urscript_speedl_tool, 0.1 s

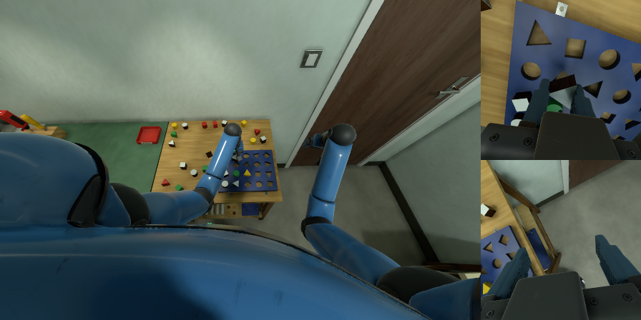R 349 607 416, 12 90 42, 97 0 -26, 94. L -34 768 456, 0 100 0, 99 0 14, 33. Base. Camera 1636, 0 87 50, 100 0 0

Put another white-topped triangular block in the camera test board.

speedl(in_tool([0.000, 0.000, 0.000, 0.00, 0.00, 0.00]), a=5) # right
rq_move(0) # right
speedl(in_tool([-0.058, 0.168, 0.032, -0.03, 0.00, -0.21]), a=5) # left
rq_move(255) # left
set_base([0.000, 0.000, 0.00])
